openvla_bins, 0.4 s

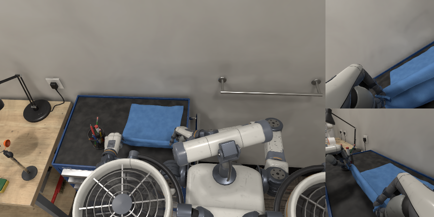R 43 166 1292, -54 64 55, -48 -76 42, 0, tips 6 38 124, 18 47 124, 6 45 62, -10 43 56, -22 42 51. L -199 156 1342, 16 9 98, 3 100 -9, 0, tips 11 -39 124, 18 -50 125, 6 -45 63, -10 -43 56, -22 -42 51. Camera 1239, -9 -60 -80

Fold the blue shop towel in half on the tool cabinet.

135 60 135 122 145 145 0 128 128 128 128 128 128 128 128 128 128 128 128 128 128 128 134 67 134 121 129 124 0 128 128 128 128 128 128 128 128 128 128 128 128 128 128 128
